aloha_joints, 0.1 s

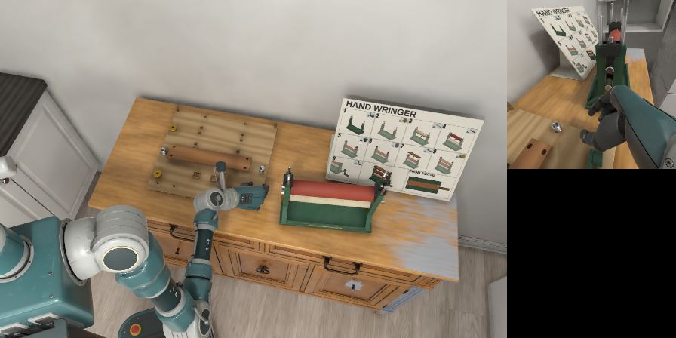R joints -24 7 27 111 -33 -64 120, 308 -507 87, 57 -34 -75, -46 -89 5, 16, tips 15 25 124, 15 69 126, 7 43 75, -10 40 66, -21 39 59. Torso joints 882. Base. Camera -254 -348 1256, 47 -12 -88, -29 -96 -2
[-0.419, 0.128, 0.470, 1.943, -0.567, -1.114, 2.099, 0.16, 0.015, 0.025, 0.124, 0.015, 0.069, 0.126, 0.007, 0.043, 0.075, -0.010, 0.040, 0.066, -0.021, 0.039, 0.059, 0.882, 0.000, 0.000, 0.000]

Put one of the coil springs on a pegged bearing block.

[-0.422, 0.237, 0.442, 1.793, -0.513, -0.888, 2.211, 0.17, 0.015, 0.025, 0.124, 0.015, 0.069, 0.126, 0.007, 0.043, 0.075, -0.010, 0.041, 0.066, -0.021, 0.039, 0.060, 0.882, 0.000, 0.000, 0.000]
